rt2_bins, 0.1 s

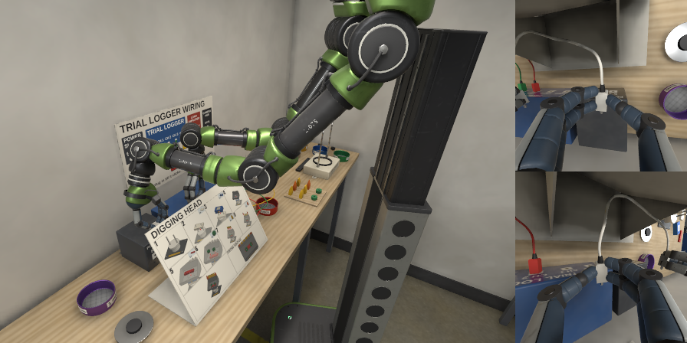R 561 4 175, -2 57 -82, 24 80 55, 9, tips 0 -13 144, 12 13 146, -12 13 145. L 626 172 190, -24 -10 -97, 50 84 -21, 9, tips 0 14 144, 12 -12 146, -12 -12 146. Base. Camera 239 844 766, 10 -88 -47, -99 -13 4

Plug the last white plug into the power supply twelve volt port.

0 125 135 114 123 132 124 255 128 128 128 128 128 128 128 128 128 121 123 111 125 134 132 255 128 128 128 128 128 128 128 128 128 128 128 128
